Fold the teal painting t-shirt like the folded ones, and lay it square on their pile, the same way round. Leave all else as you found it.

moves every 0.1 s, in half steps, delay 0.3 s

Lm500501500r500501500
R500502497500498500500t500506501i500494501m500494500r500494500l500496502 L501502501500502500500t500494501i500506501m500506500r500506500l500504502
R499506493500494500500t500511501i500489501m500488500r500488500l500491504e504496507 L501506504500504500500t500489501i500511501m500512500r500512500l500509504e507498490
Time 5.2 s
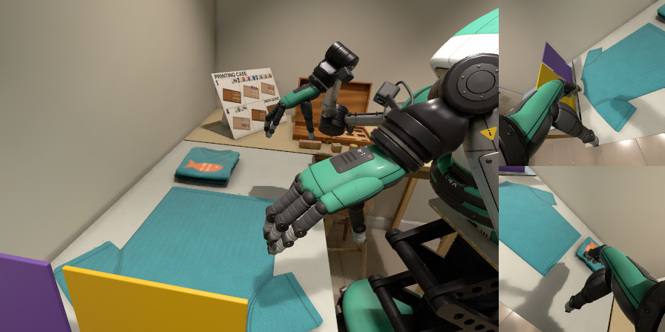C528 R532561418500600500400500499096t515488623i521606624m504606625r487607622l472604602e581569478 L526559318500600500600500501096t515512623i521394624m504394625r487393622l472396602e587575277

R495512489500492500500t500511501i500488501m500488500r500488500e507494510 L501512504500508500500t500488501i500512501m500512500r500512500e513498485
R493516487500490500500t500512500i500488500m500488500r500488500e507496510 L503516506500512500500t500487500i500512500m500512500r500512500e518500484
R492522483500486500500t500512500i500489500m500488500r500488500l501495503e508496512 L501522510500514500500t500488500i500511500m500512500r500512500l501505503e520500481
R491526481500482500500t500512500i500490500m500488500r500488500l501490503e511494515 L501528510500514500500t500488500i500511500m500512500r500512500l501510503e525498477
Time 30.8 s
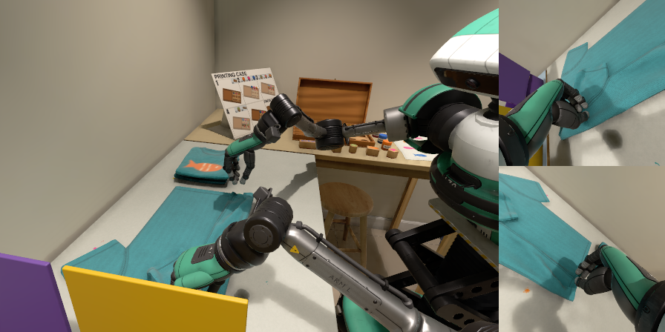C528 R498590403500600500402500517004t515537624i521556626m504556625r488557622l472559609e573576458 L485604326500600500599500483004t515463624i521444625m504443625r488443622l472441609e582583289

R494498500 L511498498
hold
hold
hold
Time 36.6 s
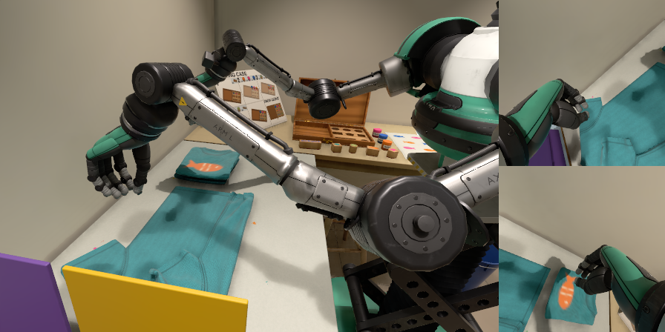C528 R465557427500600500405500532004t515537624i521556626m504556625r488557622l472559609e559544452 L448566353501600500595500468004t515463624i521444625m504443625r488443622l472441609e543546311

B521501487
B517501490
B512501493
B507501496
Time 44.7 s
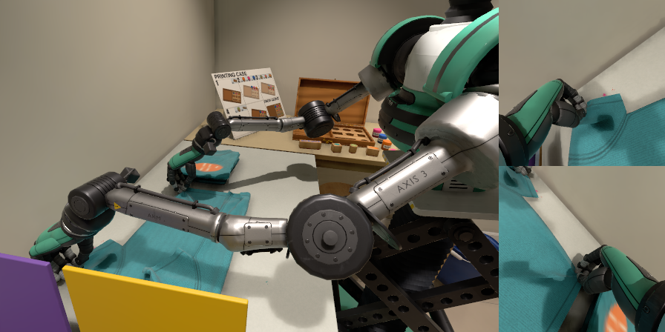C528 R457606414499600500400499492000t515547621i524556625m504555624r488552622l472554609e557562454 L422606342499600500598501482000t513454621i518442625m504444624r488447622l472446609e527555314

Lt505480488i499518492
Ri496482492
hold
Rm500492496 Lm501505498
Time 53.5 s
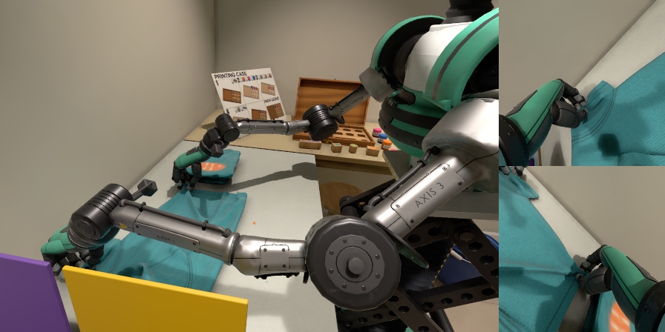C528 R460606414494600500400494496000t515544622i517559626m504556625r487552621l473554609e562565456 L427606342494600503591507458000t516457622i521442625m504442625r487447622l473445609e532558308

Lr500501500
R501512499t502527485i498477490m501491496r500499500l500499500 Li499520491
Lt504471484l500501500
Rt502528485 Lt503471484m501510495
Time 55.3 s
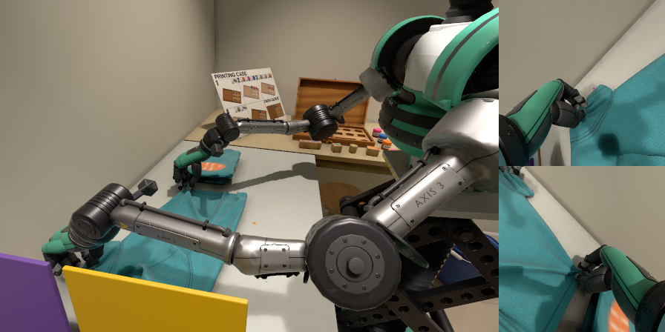C528 R460606415494600500400494497000t518544622i522559627m504553624r487549621l473551609e562565456 L427606343494600503591507458000t511456622i521445625m502443625r487449622l473447609e532558308

hold
R499510499500498497500 L497510497
R494508497500496497500 L494508497
R489506497501494499500 L492504497
R486504497500492500500 L489500497499498499500i502520491
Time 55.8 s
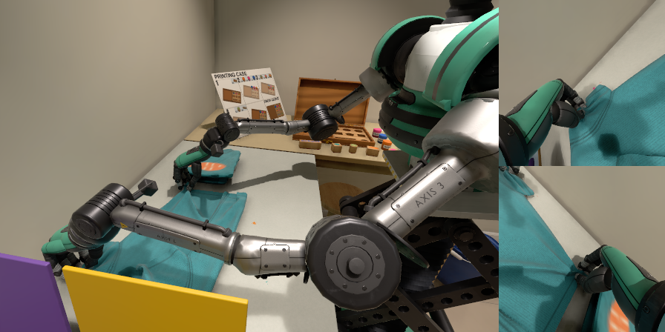C528 R460606415494600500400494497000t518544622i522559627m504553624r487549621l473551609e562565456 L427606342494600503591507458000t509456622i517445625m502442625r487450622l473448609e532558308

R486500497500492500500t501529484 L489496500500496500500
R486498497i497475489 L490490501500496500500
R486494497500498500500t501526486i497477490m501493496 L491484503500496500500t508471484l500501500
R484492498499498501500t500518492i498481493m501495498r500499500l499499500 L494480503500496500500
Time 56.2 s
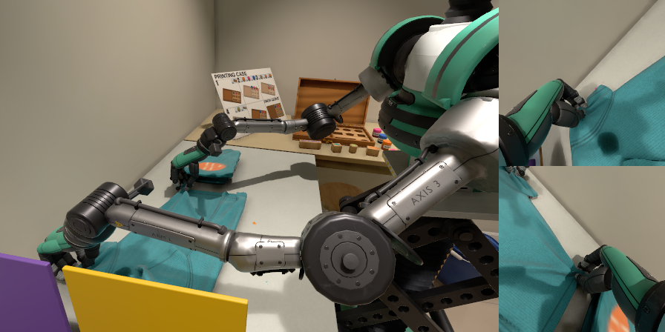C528 R458606414494600499401494492000t519544622i522559627m504553624r487549621l473551609e561564456 L425606342495600502591506459000t511456622i521446625m502442626r487450622l473448609e531557309

R484490501t499511496i499485495m500497499 L496478501501494501500
R486490500500500503500 L497476500500494503500
R490492498i498485495m500496498 L499476501500494503500
R496490498501500504500 L503476500501494501500
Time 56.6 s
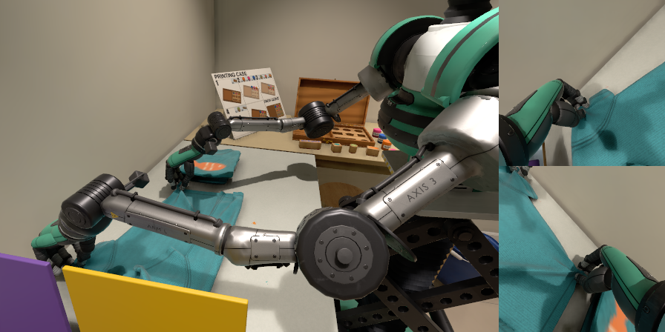C528 R454605414494600499401494490000t519544623i522559627m505553625r487548622l472551609e558562455 L424603343494600502592506462000t511455622i523447625m503442626r487450622l473449609e529556309

R500488500500500506500 L508472500501494504500
R503490500500502506500 L514472498503494506500
R504490499500504506500 L519474496503494506500
R507488499498504507500 L523474495503496506500m502513494
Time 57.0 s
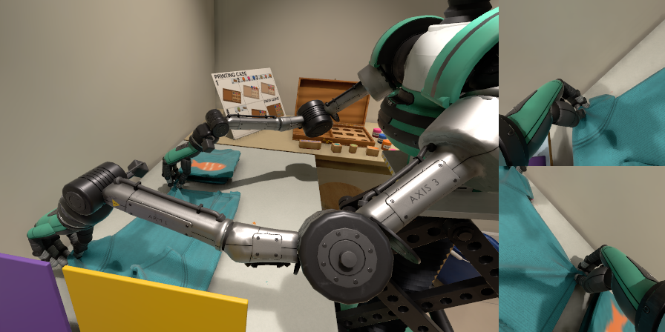C528 R452603414491600499401491490000t518543623i522558627m504552625r487548621l472550609e557561454 L423597343492600503594508466000t511455622i523447625m503442626r487450622l473449609e530556308

R510488499498502507500 L524474497503496506500
R511490498498502507500 L524476497500496506500
R510492499500502506500 L519482496501498504500
hold
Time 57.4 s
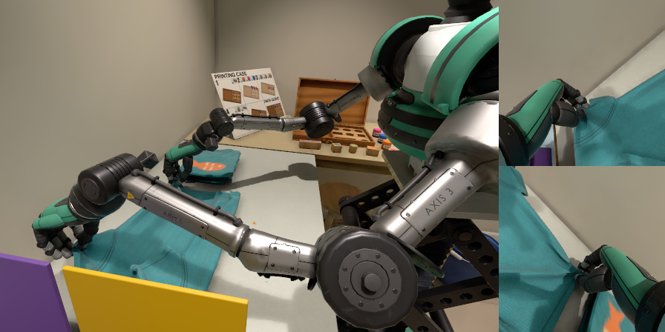C528 R453600414486599499401486492000t518543623i522558627m504552625r487548621l472550609e559563455 L428591342487599504595514470000t511455622i523447625m503442626r487450622l473449609e534559304

L501498499500500500500
hold
hold
hold
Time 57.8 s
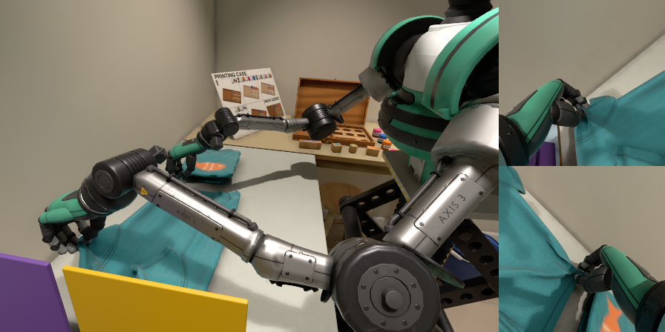C528 R455599413483599499402483493000t518543623i522558627m504552625r487548621l472550609e561564457 L431588341484599505595516472000t511455622i523447625m503442626r487450622l473449609e538560300

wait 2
R501500499500502503500 L510494499500498503500
R504498499498502507500 L521490496503496506500
R510498499500502511500 L530488497503496509500
R510496499501504513500 L534488495504496510500
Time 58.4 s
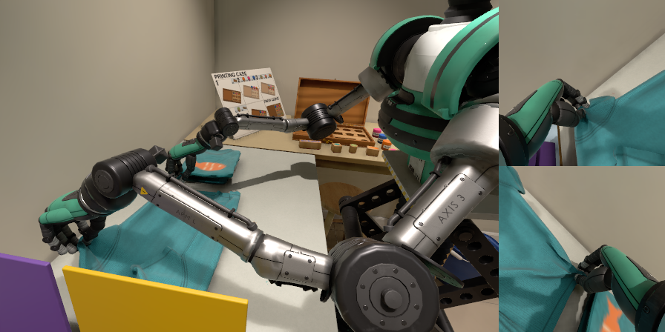C528 R455599413483599499402483493000t518543623i522558627m504552625r487548621l472550609e561564457 L431588341485599504595516472000t511455622i523447625m503442626r487450622l473449609e537560300

R511498498500504511500 L536492494502494511500
R511500498500504514500 L537496493504494513500
R513502499501506516500 L540500493504494513500
R513502499499506517500 L543504493504494516500
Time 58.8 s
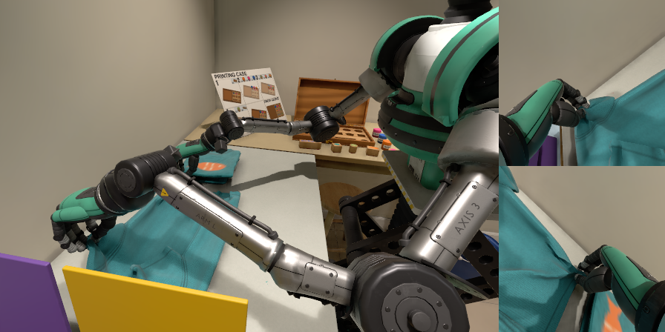C528 R456599413476597499403476496000t518543623i522558627m504553625r487548621l472550609e564567458 L436586341478597506594522475000t511455622i523447625m503442626r487450622l473449609e544563296

R513502499499506517500 L544510494502494517500
R513502499499506517500 L546518493502494517500
R511504498499506517500 L543522493505496517500
R511506498501506516500 L538524494504498516500
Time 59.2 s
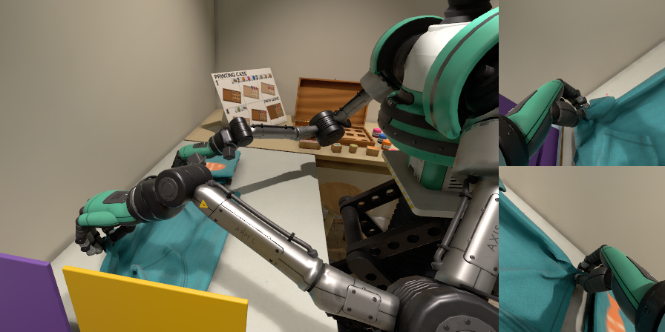C528 R458599413465594500406465499000t518543623i522558627m504553625r487548621l472550609e570571458 L444585339468594507592533480000t511455622i523447625m503442626r487450622l473449609e555567291

R511504498501506516500e521514496 L533526494502498514500
R510506499501506513500 L528530495502500514500r500501500
R510510499501504513500 L526532495501500513500
R509508497500502511500 L521532496501500513500
